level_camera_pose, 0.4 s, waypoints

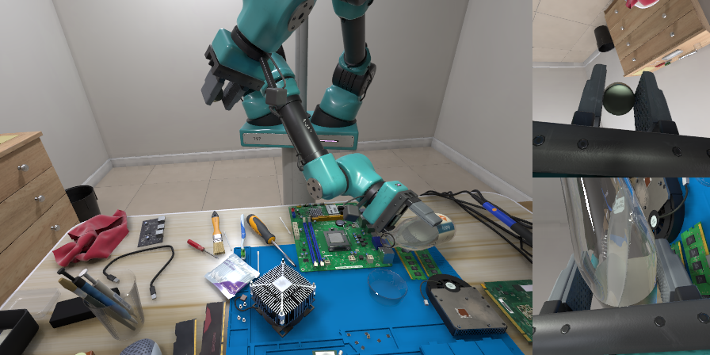R 276 365 411, 51 27 -82, -39 92 6, 61. L -92 111 508, -62 75 23, -72 -42 -56, 30. Camera 1205, -2 49 87, 100 5 0
R569591353551527418461592506061 L477528377438575523428458444030

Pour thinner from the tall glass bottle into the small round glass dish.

R572593353552527419464593508051 L477528377438575523428458444000
